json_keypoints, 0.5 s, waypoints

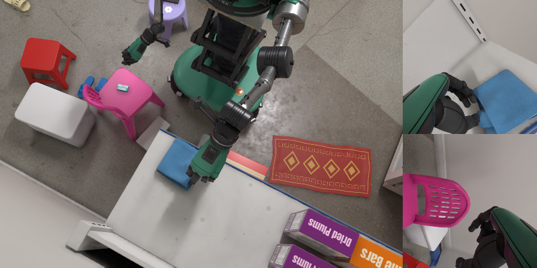R 309 -399 578, 21 -76 -61, 96 26 -1, 34, tips 15 13 125, 15 80 126, 7 43 74, -10 40 66, -21 39 60. L 735 216 1187, 10 -2 -99, -99 12 -10, 17, tips 15 -31 125, 23 -63 125, 6 -63 125, -10 -40 66, -21 -39 60. Camera 909 293 2189, -25 -11 -96, -47 88 2
{"right": {"points": [284.4, -307.8, 651.1, 283.1, -406.4, 577.7, 335.0, -392.2, 577.4], "thumb": [15.1, 13.1, 124.5], "index": [15.1, 80.3, 125.7], "middle": [6.5, 43.4, 73.8], "ring": [-9.7, 40.3, 65.8], "little": [-21.0, 38.6, 59.8]}, "left": {"points": [722.5, 217.9, 1306.8, 716.3, 218.2, 1185.5, 753.2, 213.7, 1189.4], "thumb": [14.7, -30.6, 124.7], "index": [23.4, -63.2, 125.2], "middle": [6.3, -62.7, 125.0], "ring": [-9.9, -40.1, 65.9], "little": [-21.4, -38.8, 59.7]}}

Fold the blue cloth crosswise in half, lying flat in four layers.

{"right": {"points": [284.2, -307.7, 651.2, 282.9, -406.4, 577.7, 334.8, -392.2, 577.4], "index": [15.2, 81.1, 125.7], "middle": [6.5, 43.5, 73.7], "ring": [-9.7, 40.0, 65.7], "little": [-20.7, 38.6, 60.0]}, "left": {"points": [730.0, 218.8, 1277.2, 717.5, 219.8, 1156.4, 754.7, 215.5, 1158.3], "thumb": [14.6, -30.5, 124.7], "index": [23.4, -63.4, 125.2], "middle": [6.3, -62.9, 125.1], "ring": [-9.9, -40.0, 66.5], "little": [-21.0, -38.7, 59.2]}}
